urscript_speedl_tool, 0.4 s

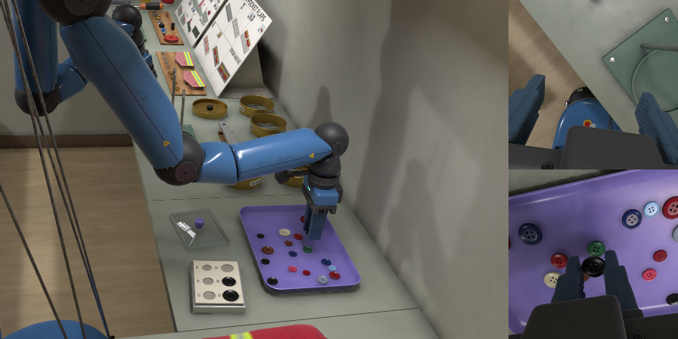R 228 812 1179, 0 100 0, 22 0 -98, 24. L -229 749 1670, 14 97 22, 85 0 -53, 94. Base. Camera 870, 6 50 87, 99 -12 0

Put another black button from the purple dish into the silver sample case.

speedl(in_tool([-0.138, 0.053, -0.001, 0.00, 0.00, 0.08]), a=5) # right
rq_move(198) # right
speedl(in_tool([0.000, 0.000, 0.000, 0.00, 0.00, 0.00]), a=5) # left
rq_move(0) # left
set_base([0.000, 0.000, 0.000])
